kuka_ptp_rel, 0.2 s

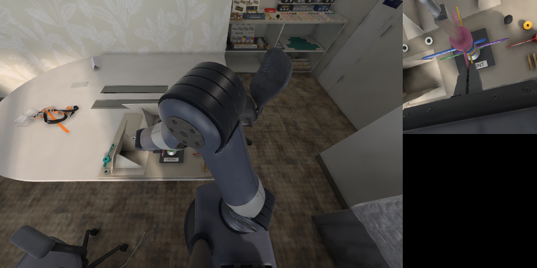R joints -61 33 102 -36 38 -92, 346 342 222, 42 0 -91, 0 -100 0, 2. Torso joints 545. Base. Head 0 56. Camera 11 155 818, 56 0 -83, 0 -100 0

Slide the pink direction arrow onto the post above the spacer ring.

PTP_REL {A1 0.00, A2 0.60, A3 0.17, A4 -0.59, A5 -0.61, A6 0.74}
GRIP(0.0)
